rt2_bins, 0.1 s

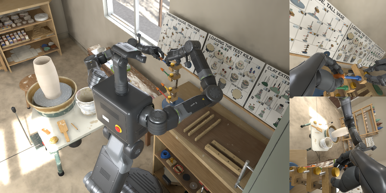R 465 47 393, 38 24 -89, -55 83 -1, 27, tips 15 26 124, 24 69 126, 6 67 125, -10 41 57, -22 41 52. L 498 178 363, -22 -93 -30, -97 23 0, 8, tips 15 -35 125, 24 -57 126, 6 -59 125, -10 -43 56, -22 -41 51. Base. Camera -620 -736 1315, 54 51 -67, 69 -73 0

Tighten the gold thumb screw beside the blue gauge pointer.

0 128 128 128 129 129 160 194 128 131 128 128 126 128 128 125 128 128 127 135 129 127 134 128 128 128 128 128 128 255 128 128 128 128 128 128 128 128 128 128 128 128 128 128 128 128 128 128
